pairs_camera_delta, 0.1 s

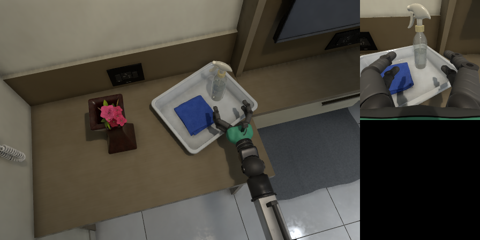R 191 -42 1064, -22 -81 54, 98 -20 9, 98, tips 19 -57 147, 18 57 147, -18 57 147, -18 -57 147. Camera 1078, -1 -43 -91

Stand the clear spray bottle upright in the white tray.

position x=+6 y=+19 z=-17 rotation rx=+2.0 ry=-0.6 rz=+0.3 grip=+1 thumb thumb_x=+0 thumb_y=-1 thumb_z=+0 index index_x=+0 index_y=+1 index_z=+0 middle middle_x=+0 middle_y=+0 middle_z=+0 ring ring_x=+0 ring_y=+0 ring_z=+0
